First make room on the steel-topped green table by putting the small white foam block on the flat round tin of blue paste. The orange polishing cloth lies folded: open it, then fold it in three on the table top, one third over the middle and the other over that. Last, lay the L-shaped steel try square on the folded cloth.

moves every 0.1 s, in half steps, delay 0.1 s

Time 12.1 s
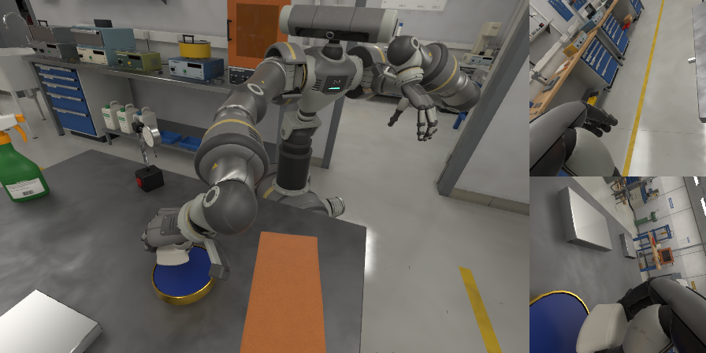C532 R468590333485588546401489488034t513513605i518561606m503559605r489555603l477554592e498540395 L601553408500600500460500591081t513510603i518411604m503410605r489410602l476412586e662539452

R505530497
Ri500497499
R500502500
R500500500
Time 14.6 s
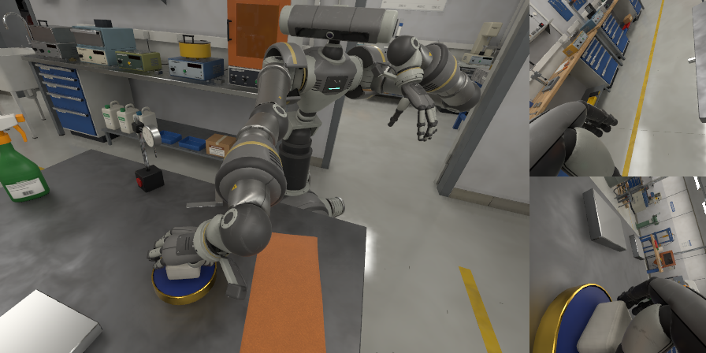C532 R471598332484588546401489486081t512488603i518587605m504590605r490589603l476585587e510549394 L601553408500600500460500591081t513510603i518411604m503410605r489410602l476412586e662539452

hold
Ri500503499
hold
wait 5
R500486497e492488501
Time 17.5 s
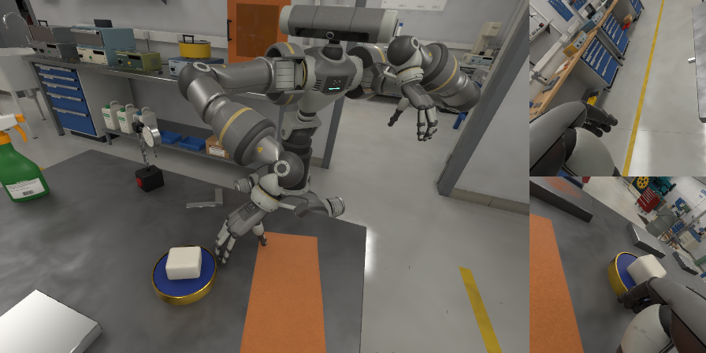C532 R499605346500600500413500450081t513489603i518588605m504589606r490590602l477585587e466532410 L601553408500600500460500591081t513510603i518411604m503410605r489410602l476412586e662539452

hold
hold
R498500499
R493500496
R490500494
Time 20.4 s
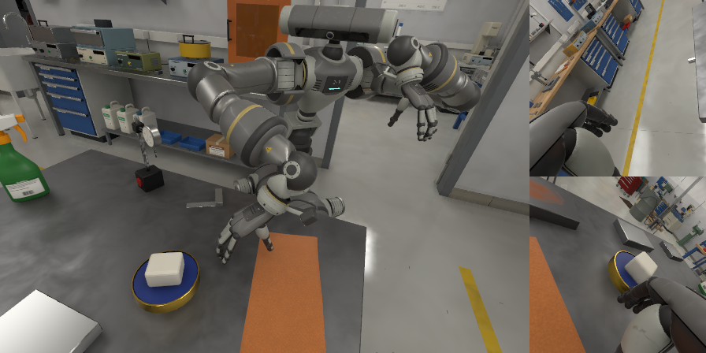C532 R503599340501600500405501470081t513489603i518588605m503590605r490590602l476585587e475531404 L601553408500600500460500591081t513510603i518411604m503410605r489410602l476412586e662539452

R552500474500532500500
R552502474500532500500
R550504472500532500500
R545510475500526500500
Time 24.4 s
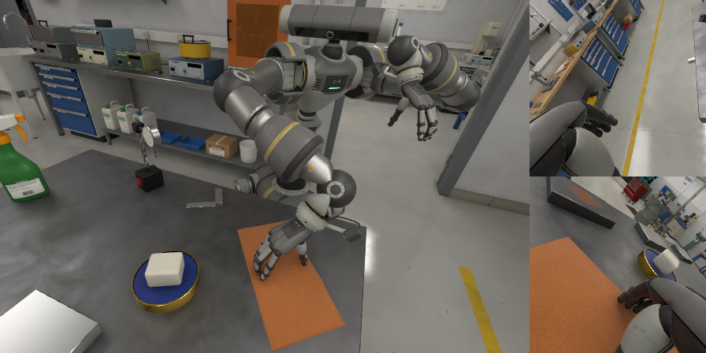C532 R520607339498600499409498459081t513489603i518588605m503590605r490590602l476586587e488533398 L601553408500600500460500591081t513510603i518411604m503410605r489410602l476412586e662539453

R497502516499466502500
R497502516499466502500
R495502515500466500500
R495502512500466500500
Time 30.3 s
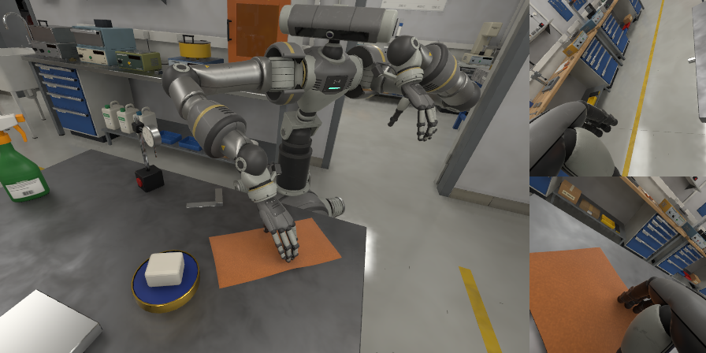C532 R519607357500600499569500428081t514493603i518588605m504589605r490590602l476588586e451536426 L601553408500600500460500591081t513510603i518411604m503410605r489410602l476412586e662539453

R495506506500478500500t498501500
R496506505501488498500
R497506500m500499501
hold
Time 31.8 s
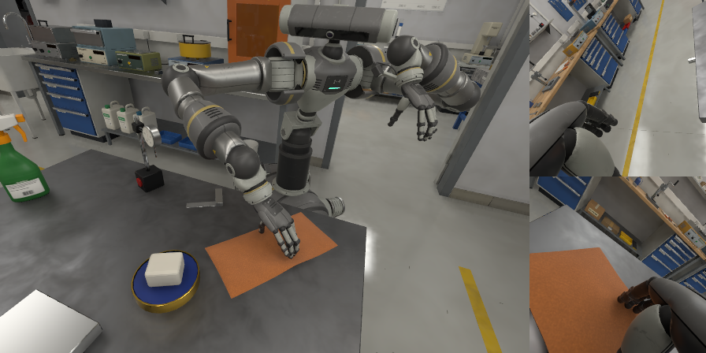C532 R518607358501600499581499441081t513493603i518588605m503590605r490590602l476588586e450536426 L601553408500600500460500591081t513510603i518411604m503410605r489410602l476412586e662539452

Rm500499500
hold
hold
Rt500501500
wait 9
R496506502502490501500m499499501 L483508496501512498500t500497501i500503501m500503500r500503500l500502501e498488496
R493508505502482501500 L464516493503526497500t500494501i500506501m500507500r500507500l500505503e497476495
R491508508502474501500 L455520490502532494500t500491501i500509501m500510500r500510500l500507504e494468495
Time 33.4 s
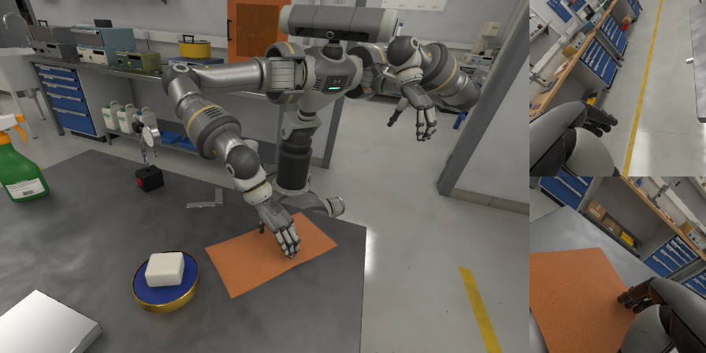C532 R518607358500600499583499443081t513494603i518588605m503590605r490590602l476588586e451536426 L599553408500600500463500593081t513510603i518411604m503411605r489411602l476413586e661538452

R489508509502468501500t501500500m501498501 L454520492501534493500t500489500i500510500m500511500r500510500l500507503e493460496
R488510511502464501500 L453522491501536496500t500489500i500510500m500511500r500510500l500508503e491466495
R485510511503464500500m502497501 L454522489501536496500i500506500m500506500r500506500l500507502e486488488
R485510511503464500500t500499500m502496501 L453522491500536494500t500488500i500506500m500504500r500506500l500506502e482506484
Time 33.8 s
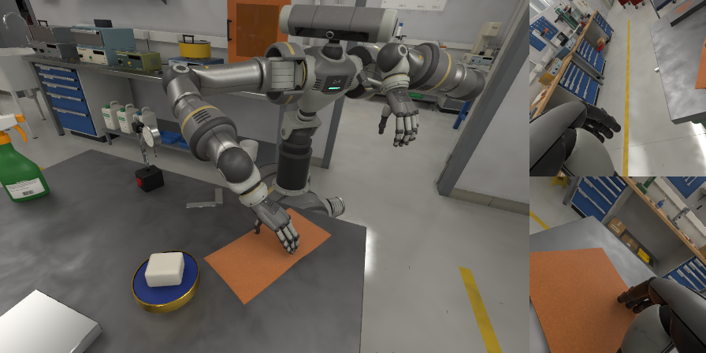C532 R516607360500600499593499463081t514494603i518588605m502591605r490590602l476588586e451537426 L589558406505600501488500599061t513497604i518424605m503424605r490423602l477422590e660531451

R482510511502464501500 L451522489500536494500t500498500i500501500m500501500r500501500
R480510511502464501500t499500500 L453522491500536494500t500498500i500503500m500504500r500503500l500503500
R480510511502466501500t499500500m502496501 L451522492500534494500t500489499i500506500m500504500e478524483
R482510511502472501500 L455520490498532496500t501475495i500513499m500507499e478526483
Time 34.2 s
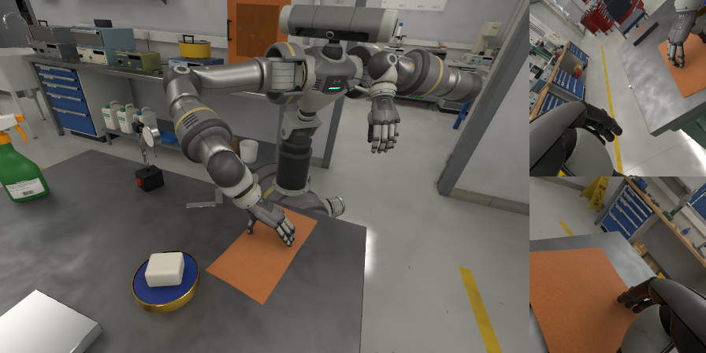C532 R513607362501600499599499489081t514494603i518588605m503591605r490590602l476588586e451537425 L579563404510600499516500599050t513491605i518428605m503428605r490427602l477428592e655532447

R485510508503480500500t499500500 L463518491498528496500t500501500i500501500m500501500r500501500
R490510505503488503500t499500500m501495500 L480510496498516499500t500511501i500496500r500501500
L494502498500506500500
Rm500495501
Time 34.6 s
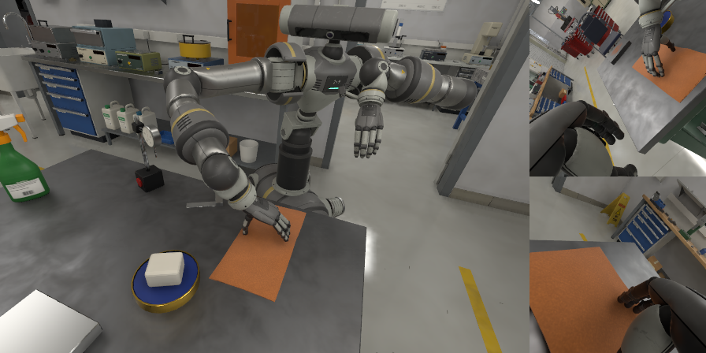C532 R511607364501600499600499505081t513494603i518588605m504590605r490590602l476588586e452537424 L571566403512599495535500594039t513484604i518433605m503432605r490429602l477429591e651536444

L498500499
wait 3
R497510500502500501500 L500502497
Rt501500501m500497502
hold
Rt501500500
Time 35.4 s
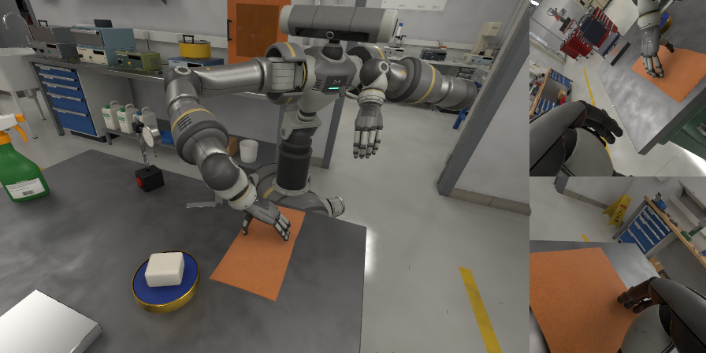C532 R511607364501600499600499505081t513493603i518588605m504589605r490590602l476588586e452537424 L571566403512599496536500593048t513491605i518431605m503431605r490430602l477429591e651536444

Rm499497501
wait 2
R496488499t500508503i500498500m499497500r500498500l500499501 L484508497498510499500
R491468492502504501500t500511502i500495501m500495500r500495500l500496502 L467516492498522496500
R478460465502514501500t500513501i500492500m500493499r500492500l500494503 L457518492498530496500
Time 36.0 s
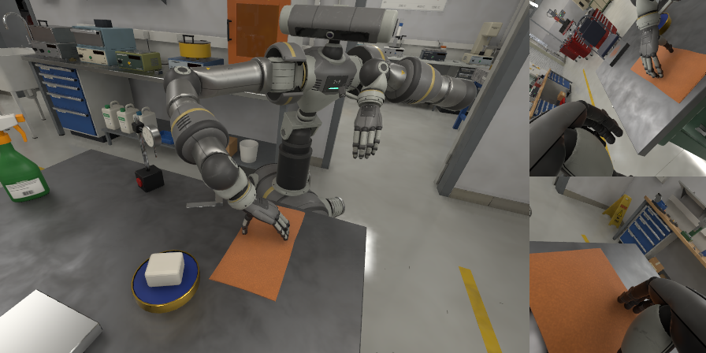C532 R510606364501600500600499506080t513494604i518587605m503588606r490590602l476587586e452537424 L570567402512599495538500592048t513491605i518431605m503431605r490430602l477429591e650537444

R459468441502524501500t500510499i500492499m500491499r500490500l500493504 L453520493498536496500
R451476426500528500500m500490500r500489500e516488482 L451524492497538495500
R446480422500530500500t500501499i500494499m500490500r500489500l501494503 L453524491495536496500
R447478420499530502500t500501500m500495500r500495500 L453522493495536496500
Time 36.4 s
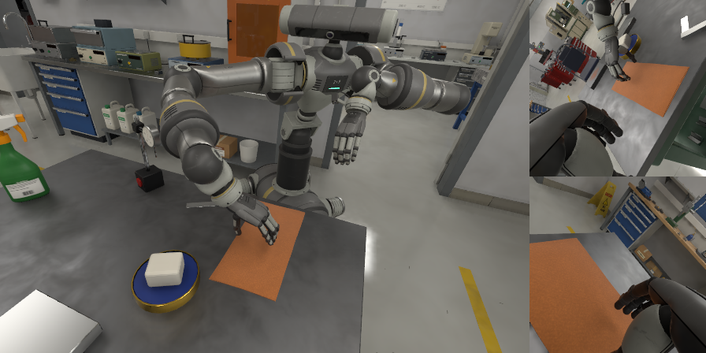C532 R502599353501600500600499490056t513508604i517576605m503578605r490578602l476580590e453536423 L560571400514598490561500579048t513491605i518431605m503431605r490430602l477429591e645539441

R449484427500530503500i500495500m500495500r500495500l500495501 L453524493495536496500
R459492441502524501500t500515499i500493500l500495500 L451524492495536496500
R472500460500516500500t499500500i500499500m500499500r500499500l500498500 L451524492496536499500
R486502480499508502500i501500500m500499500r500499500l500499500 L451522492496536499500
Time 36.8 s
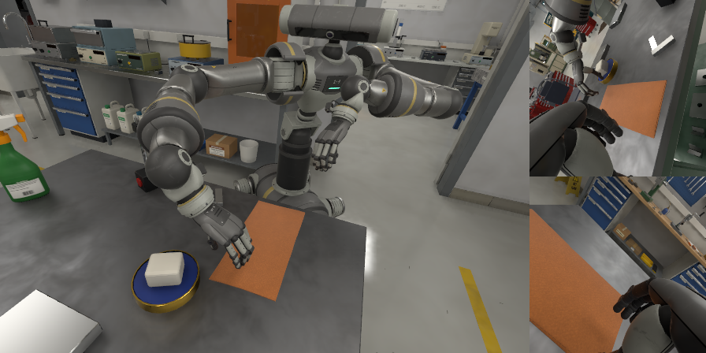C532 R491595337500600501595500469046t513511604i517570605m503571605r490571602l477573592e459535416 L549576399514597482580499560048t513491605i518431605m503431605r490430602l477429591e638542438

R495502493i500502500 L454522492494536498500e469504489
Rt500497500 L453522493494536498500
L453522493494536498500
L454524492496536499500
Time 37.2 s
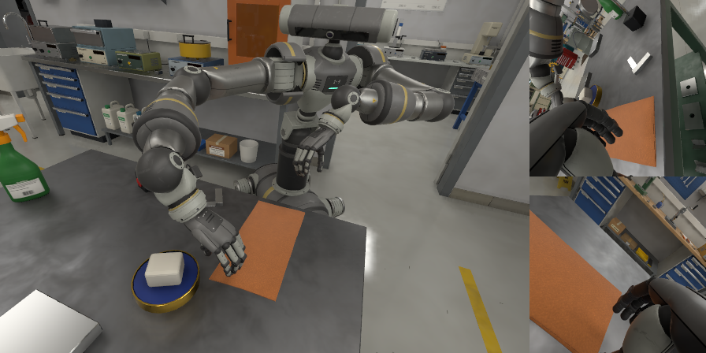C532 R489595334500600500594500466048t512509604i518570605m503570605r490570602l477572592e460535415 L538581397509596475594500535048t513491605i518431605m503431605r490430602l477429591e631544436

L454524492494536500500
L453524493493536499500
L451522492493536499500
L453522491494536500500
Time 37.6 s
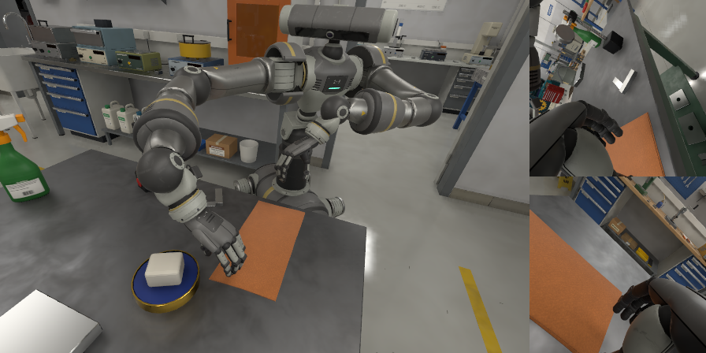C532 R489595334500600500594500466048t512509604i517570605m503570605r490570602l477572592e460535415 L527586395503595469600500508048t513491605i518431605m503431605r490430602l477429591e623547434

L455524490494536500500
L457522492493534502500
L458518493495532503500
L470514495496524502500
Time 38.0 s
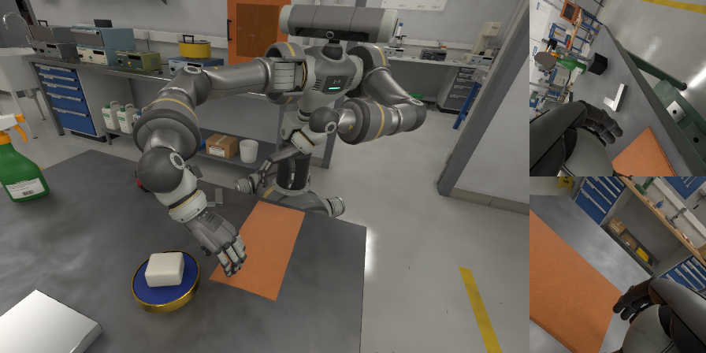C532 R489595334500600500594500466048t512509604i517570605m503570605r490570602l477572592e460535415 L517591393493594466598500481048t513491605i518431605m503431605r490430602l477429591e613552434

L481510497497514500500
L489506498497510500500
L491504498499508502500
L496504499500504500500
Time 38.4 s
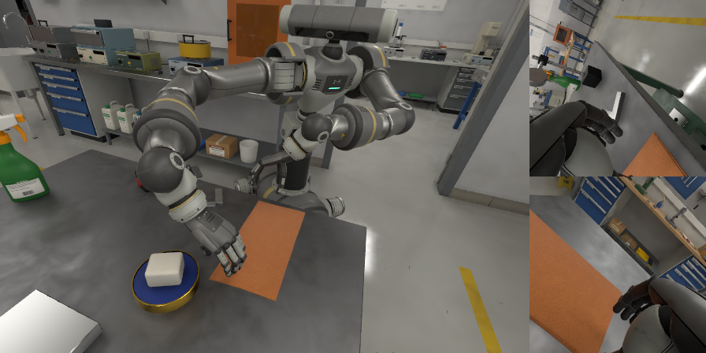C532 R489595334500600500594500466048t512509604i517570605m503570605r490570602l477572592e460535415 L511593392488593465595500467048t513491605i518431605m503431605r490430602l477429591e607554434

hold
L500500500
hold
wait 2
R501516498497500495500 L498520499500498497500
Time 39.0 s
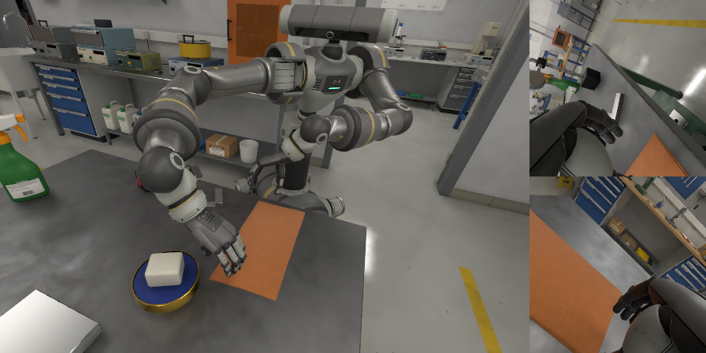C532 R489595334500600500594500466048t512509604i517570605m503570605r490570602l477572592e460535415 L511594392487593465594500466048t513491605i518431605m503431605r490430602l477429591e605555434

R501530498496498489500 L496538499498498496500e492508501
R500538497498498490500 L496544499
R501536498 L498538499498500499500
R500530500498500499500 L499532502
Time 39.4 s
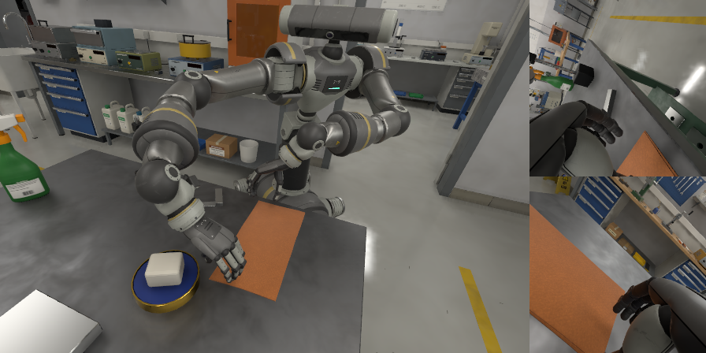C532 R490601334505600499594495467048t512509604i517570605m503570605r490570602l477572592e461538414 L510600392489593464594498467048t513491605i518431605m503431605r490430602l477429591e604557434

R500524500 L499526502
R500514500 L500516500
hold
hold
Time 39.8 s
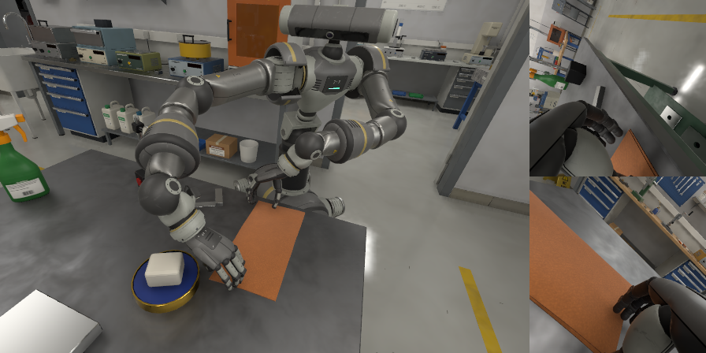C532 R490606334506600498594494467048t512509604i517570605m503570605r490570602l477572592e462541414 L510606392489593464594498466048t513491605i518431605m503431605r490430602l477429591e603560435

hold
R500502500
R500504500 L498502499
L498504499
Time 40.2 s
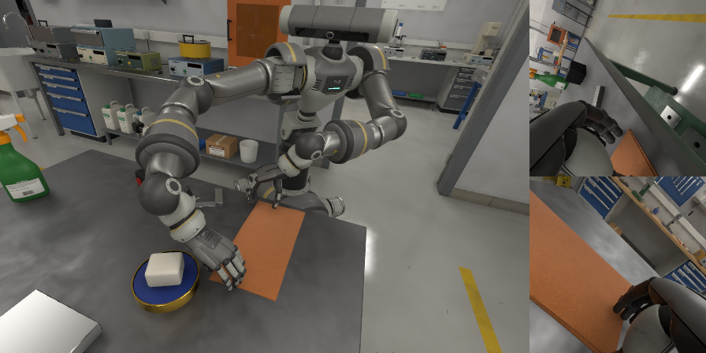C532 R490606334506600498594494467048t512509604i517570605m503570605r490570602l477572592e462541414 L510606392489593464594498467048t513491605i518430605m503431605r490430602l477429591e603560435

hold
R500502500 L501506498
hold
R500502500
hold
Li501499500
R498502499
hold
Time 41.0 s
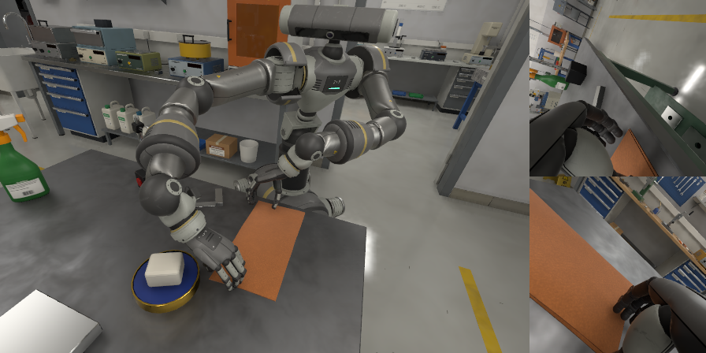C532 R490606334506600498594494467048t512509604i517570605m503570605r490570602l477572592e462541414 L510606392489593464594498466048t513491605i517431605m503431605r490430602l477429591e603560435

Rt501500500
R501502498502500504500 L501504498502498504500
R501500498503500508500t501499501 L501502498503498508500i501499501
R503498500502500507500 L501500498503500505500
R500500500
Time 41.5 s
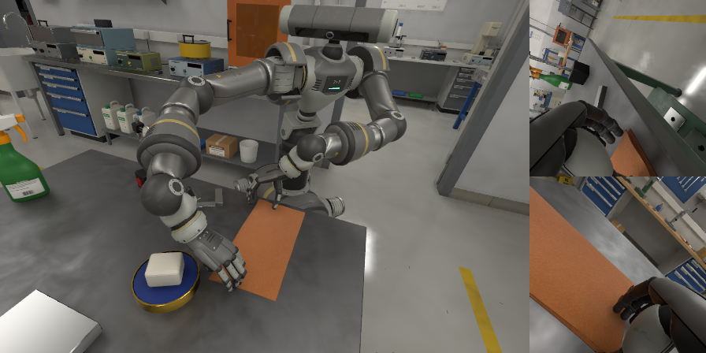C532 R490606334502600499594497467048t513509604i517570605m503570605r490570602l477572592e463540413 L510606392486593465594502467048t512491605i518430605m503431605r490430602l477429591e604562436

Rt499500499 Li499501500
Rt499501499
Lt500499500
R501500498t500502500i500497500m500497500r500497500l500497500 L501502498t500498500m500503500r500503500l500504500
R504500498t500505500i500493500m500494500r500494500l500494500 L504502498t500494500i500504500m500506500r500506500l500508500
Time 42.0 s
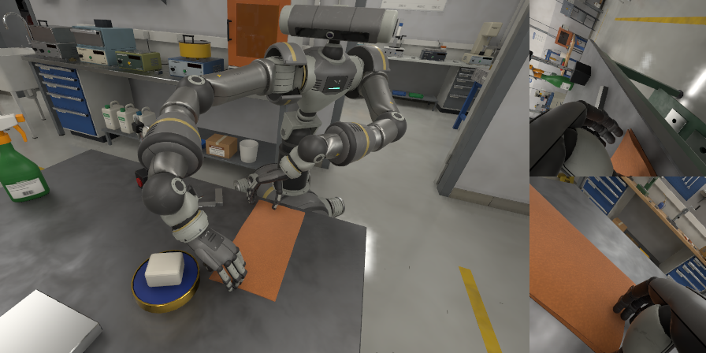C532 R490606334501600499594499467048t512509604i517570605m503570605r490570602l477572592e462540413 L510606392485593466594503467048t512491605i517430606m503431605r490430602l477429591e604562436

R507500498t500508500i500490500m500491500r500491500l500491500 L505502497t500491500i500507500m500509500r500509500l500506500
R507500498t500510500i500495500m500495500r500495500l500495500 L505502497t501489500i500510500m500505500r500505500l500506500
R505502497t500504500i500495500m500495500r500495500l500495500 L505502497t501496500i500506500m500505500r500505500l500505500
R505502497t500503500i500496500m500496500r500496500l500496500 L507502498t501496500i500506500m500504500r500504500
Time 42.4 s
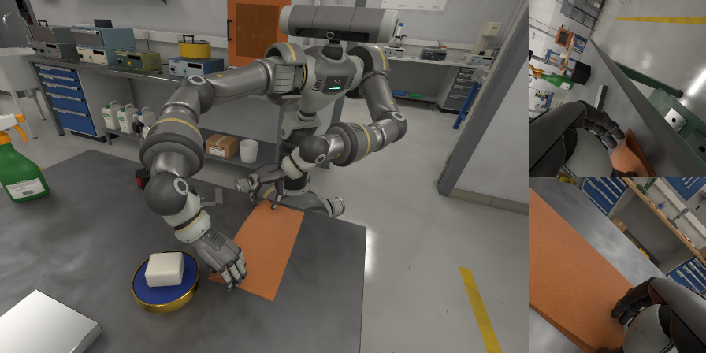C532 R491606334501600499594499467033t513516604i517562605m503562605r490562602l477564592e463540413 L511606391486593465594502467034t512484605i517437606m503439605r490438602l477436591e605562436

R505500497i500499500m500499500r500496500l500496500 L507502498t501495499i500505499m500502500r500506500l500504500
R505500497t502519495i500491498m500496499r500495500l500495500 L507502498t502480494i500513496m500505498r500507500l500506500
R507502498t503533487i500483495m500492497r500496500l500496500 L507502498t504468487i500519494m500509497r500506500l500506500
R507502498t504534485i500482494m500490497r500496500l500496500 L505500497t503478492i500513496m500507498r500504500
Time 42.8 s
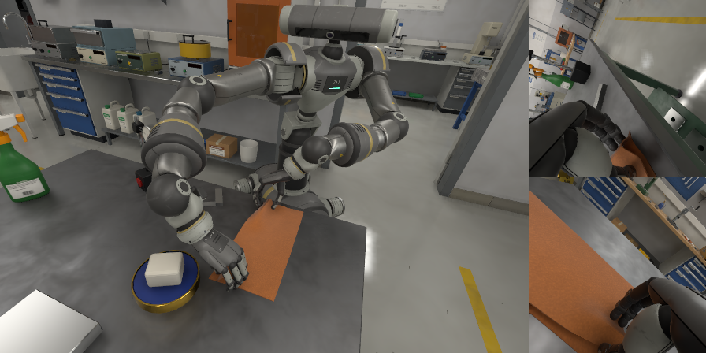C532 R492606333501600499594499467024t513522604i517558605m503559605r490558602l477559592e464540412 L513606391485593465594502467020t512476604i517445605m504442605r490444602l477442591e606562436

R507500498t502517492i500489496r500496500l500496500 L504500498t501495499i500504500m500503500r500504500l500503500
R505500497t500504499i499494499m500497500r500495500l500496500 L507500498t501501501i499503500r500504500l500503500
R508500497t500499502i499495500m500498501r500495500l500496500 L507500498t500503502m500500501r500504500l500504500
R507500498t499495503i499497500m500499501l500496500 L508500497t500503502i500503500m500500501r500504500l500504500
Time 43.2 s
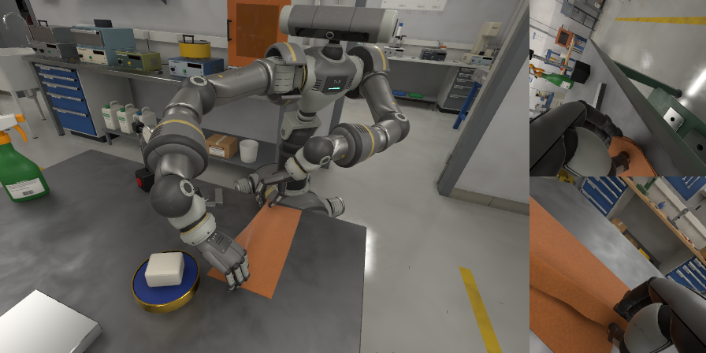C532 R494606333501600499594499467000t514540599i518551604m503552603r490552602l477554592e464540412 L514606390485593466594503467004t513465601i518449604m503448604r490448603l477447591e607562436

R504500498t499495503r500497500l500496500 Lt500503502i500502500
Rt499495502i500498500m500499500r500497500 Lt500502501r500503500l500502500
Rt500495502i500500501 Lm500501500l500502500
Rm500500501l500499500 Lt500502500
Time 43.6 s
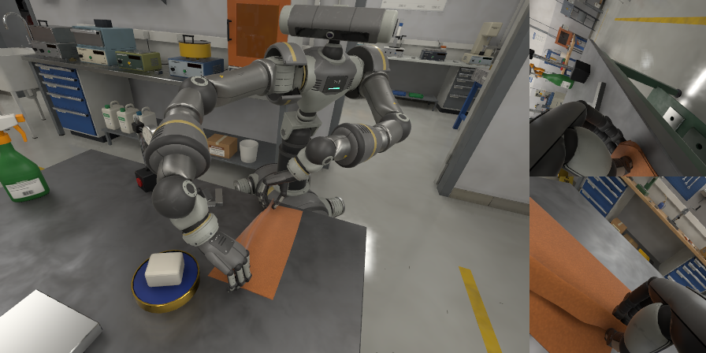C532 R495606332501600499594499467003t513534602i517549604m503551604r490548602l476549592e465540411 L515606390485593466594503467008t513470603i517450605m503448605r490452603l477451591e608562436

Rt500497501r500499500l500499500 Lr500501499
Rm500499501r500499500l500498500
Rm500499500
Rr500499500 Lt500502501i500498501m500498501r500498501l500498501
L497500500t500509501i501491501m500492501r500490501l498490502
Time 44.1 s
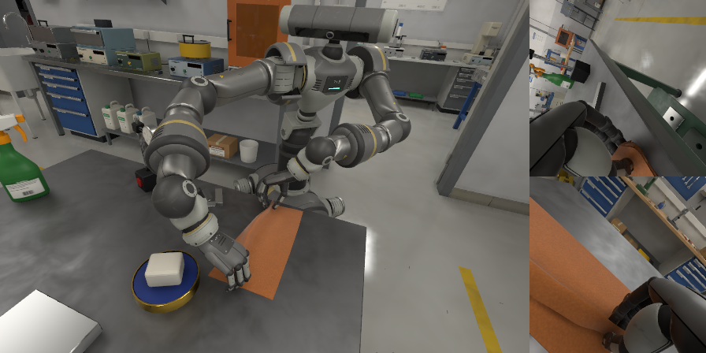C532 R495606332501600499594499467007t513530603i517549605m503550605r490546602l476547592e465540411 L515606390485593466594503467009t512472603i517451605m503449605r490454602l477453591e608562436

Rt500499501 L493500502t500516501i500483501m500485501r500482501l499485501
L493502502t500517501i500482500m500485500r500480500l500481500
L493502502t501515500m500489500
Rm500499500r500499500l500499500 L495502503t501511499r500492499l501490499
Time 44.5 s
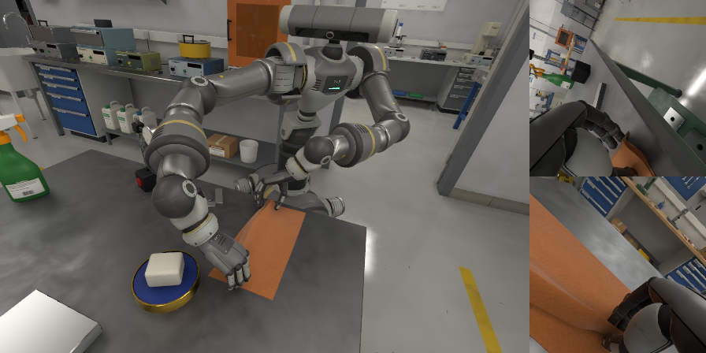C532 R495606332501600499594499467008t513529604i517549605m503550605r490545602l476547592e465540411 L514606390485593466594503467036t512484605i517436606m503436606r489438603l476438593e607562436

L496502502t502508499l501496499
L494500500
Rr500499500 L493500502
L493500502t501500500
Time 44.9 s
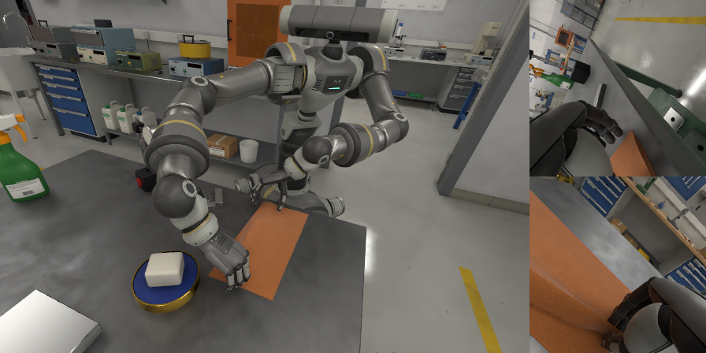C532 R495606332501600499594499467008t513529604i517549605m503549605r490544602l476546592e465540411 L513606391486593466594502467052t512495604i517430605m503431606r489430602l477429592e606562436

L493500502
L493500502t501497501
L493502502t501497501
L493502502t501496501
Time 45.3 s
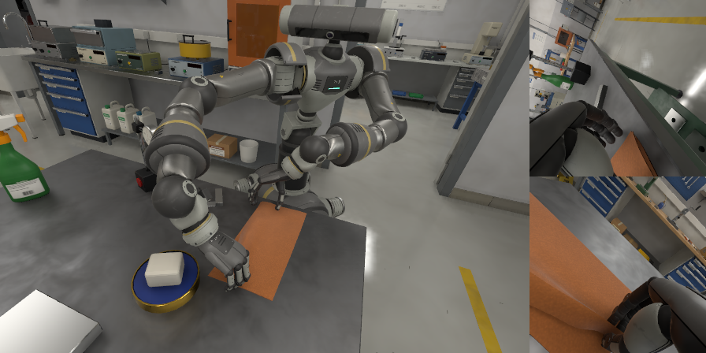C532 R495606332501600499594499467008t513529604i517549605m503549605r490544602l476546592e465540411 L511606391485593466594502467052t513495604i517430605m503431606r489430602l477429592e605562436

hold
R501502498 L497502500t501496500
Lt501496500
L500502500t501496500
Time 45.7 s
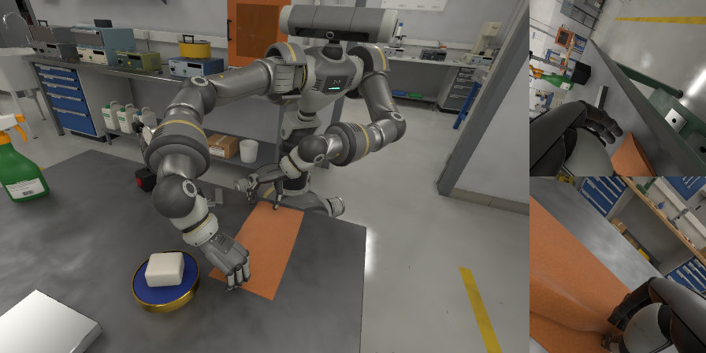C532 R495606332501600499594499467007t513529604i517549605m503549605r490544602l476546592e465540411 L510606391486593465594502467050t512493605i517430605m503431606r489430602l477429592e604562436

Lt502496500
hold
L500500500500500503500
hold
L500500500
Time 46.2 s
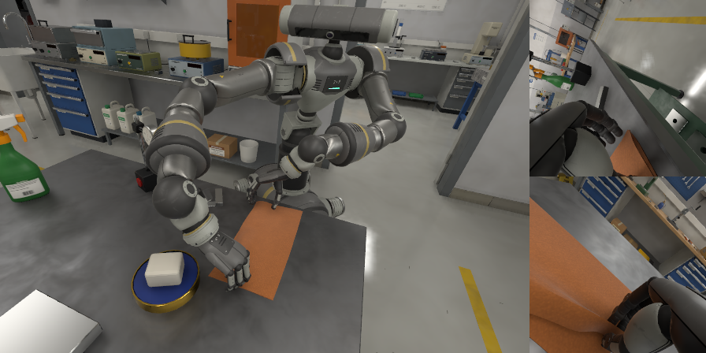C532 R495606332501600499594499467007t513529604i517549605m503549605r490544602l476546592e465540411 L510606392485593465594503467047t512490604i517430605m503431606r489430602l477429592e604562436

L500500500502500501500t502499500
hold
Lt501500500
L498500499t501501500
L500494497
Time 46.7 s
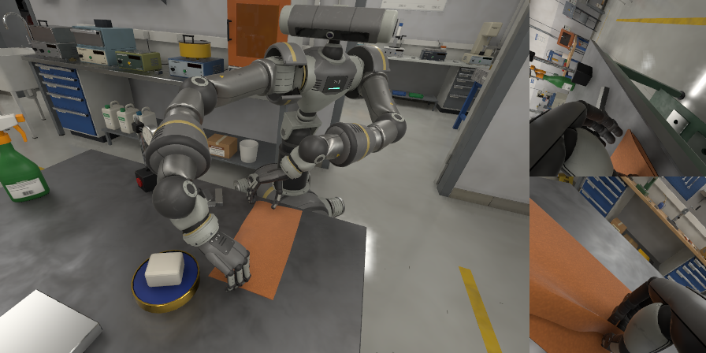C532 R495606332501600499594499467007t513529604i517549605m503549605r490544602l476546592e465540411 L510606392484593466594504467046t513489604i517430605m503431606r489430602l477429592e605563436

L498492496t501501500
L497494492t500501500
L497496492t499501500
L498498493
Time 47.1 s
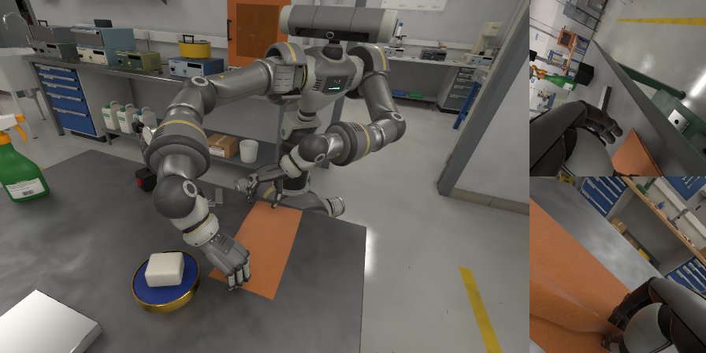C532 R495606332501600499594499467007t513529604i517549605m503549605r490544602l476546592e465540411 L510605391484593466594504467047t514490604i517430605m503431606r489430602l477429592e604562436

hold
hold
L498504496
L497508492
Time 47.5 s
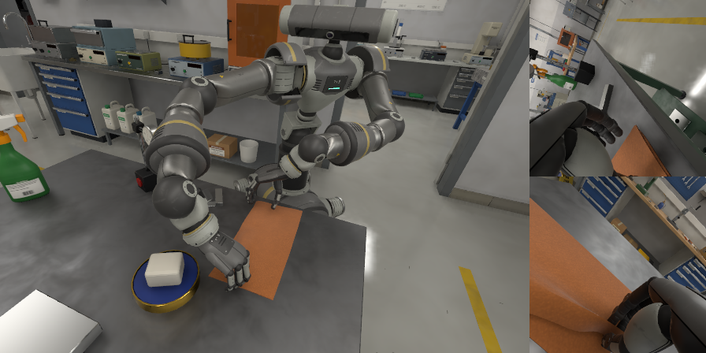C532 R495606332501600499594499467007t513529604i517549605m503549605r490544602l476546592e465540411 L509604390484593466594504467047t513490604i517430605m503431606r489430602l477429592e603562436

L498508493
L500506497
hold
hold
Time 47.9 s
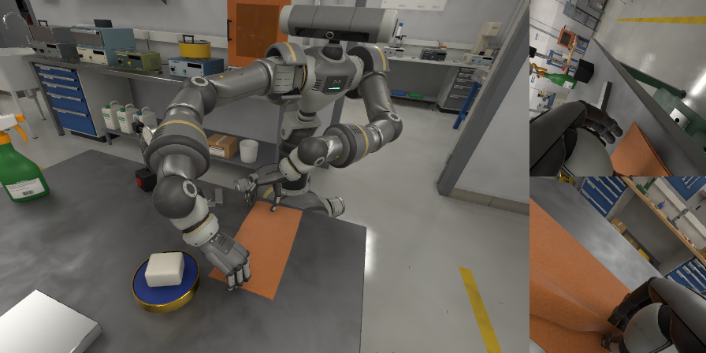C532 R495606332501600499594499467007t513529604i517549605m503549605r490544602l476546592e465540411 L509606389484593466594504467048t513490604i517430605m503431606r489430602l477429592e602563436

hold
L503500500t500496500i500503500m500504500r500504500l500503500
L506500500t500493500i500507500m500508500r500507500l500506500
L507500498t500490500i500510500m500510500r500510500l500509500
L505500497t500496500i500505500m500506500r500505500l500509500
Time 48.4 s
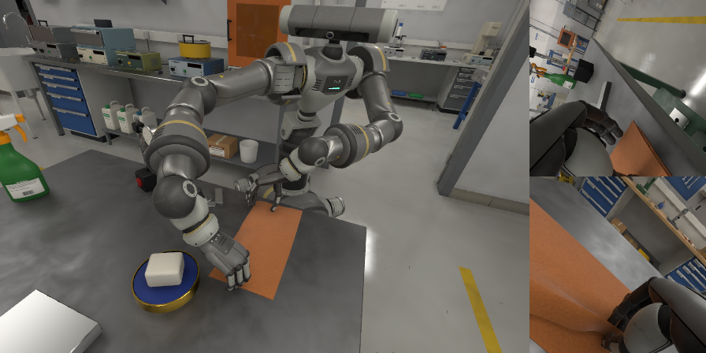C532 R495606332501600499594499467007t513529604i517549605m503549605r490544602l476546592e465540411 L510606389484593466594504467042t513488605i517433606m503434606r489433602l477432592e602563436

L505500497t500496500i500505500m500505500r500505500l500504500
L508502497t500497500i500504500r500503500l500503500
L507502498t500499500i500502500m500501500r500504500l500502500
L505500497t501484496i500509498m500505498r500506500l500506500
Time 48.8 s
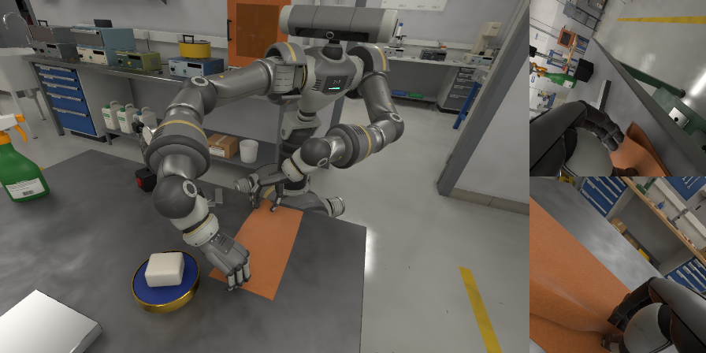C532 R495606332501600499594499467007t513529604i517549605m503549605r490544602l476546592e465540411 L511606388484593466594504467028t513482605i517440606m503442606r489440602l477439592e603563436

L505500497t503472490i500516495m500509497r500507500l500507500
L507500498m500509497
L507500498t499511503i500494502m500496501r500496500l500496500
L507500498t498519505i500490503m500493502
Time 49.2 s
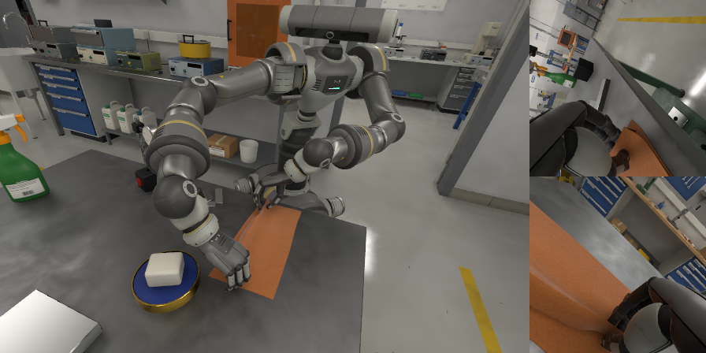C532 R495606332501600499594499467007t513529604i517549605m503549605r490544602l476546592e465540411 L512606387484593466594504467000t514463600i518451603m503449603r489448602l477446592e604563436

L504502498t498520505i500489503m500492502
Lt499508502i500496501m500497501
Lt500501500i500500499
R500500500 Lt501498500i500502499m500501500
